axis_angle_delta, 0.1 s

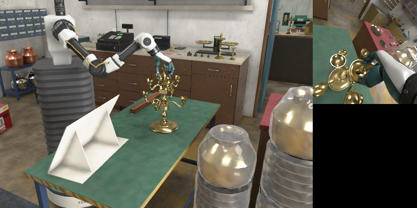R 562 -445 338, -1 -1 -100, 100 4 -1, 44, tips 15 17 124, 23 76 125, 6 76 125, -10 41 66, -21 39 60. Base. Camera 199 -1879 740, 20 91 -37, 98 -22 -1

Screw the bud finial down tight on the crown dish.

position: 0.0 -0.1 0.1; rotation: 0.04 -0.01 1.00 24.5; gripper: 4.4; thumb: -0.1 0.0 0.0; middle: 0.0 -0.1 0.0; ring: 0.0 0.0 0.0; little: 0.0 -0.1 -0.1
base: 0.0 0.0 0.0
